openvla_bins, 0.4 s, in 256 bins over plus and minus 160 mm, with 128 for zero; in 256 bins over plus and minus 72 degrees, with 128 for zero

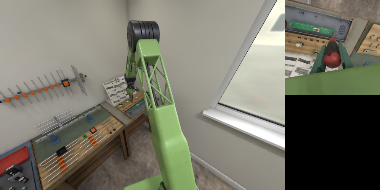R -115 38 1001, 0 83 56, -25 54 -80, 32. Base. Camera 760, 0 -83 -56

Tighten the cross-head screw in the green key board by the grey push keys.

128 126 127 128 125 126 1 128 128 128
